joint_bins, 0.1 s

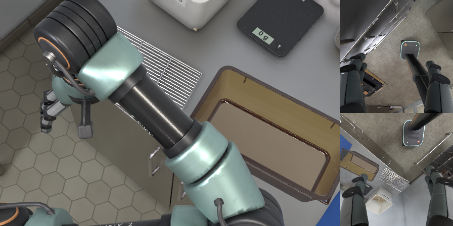R joints 42 101 132 -52 114 135, 264 -364 581, 0 1 -100, -2 100 1, 126, tips 0 -74 146, 12 72 147, -12 72 147. L joints 14 125 138 -55 75 -51, 313 326 494, 0 0 -100, 0 -100 0, 126, tips 0 75 145, 12 -74 147, -12 -74 147. Torso joints 937. Camera -75 -429 1348, 40 -6 -91, -8 -100 3

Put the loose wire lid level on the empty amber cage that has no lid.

119 122 125 120 123 113 217 128 128 128 128 128 128 128 128 128 129 125 128 126 130 129 255 128 128 128 128 128 128 128 128 128 129
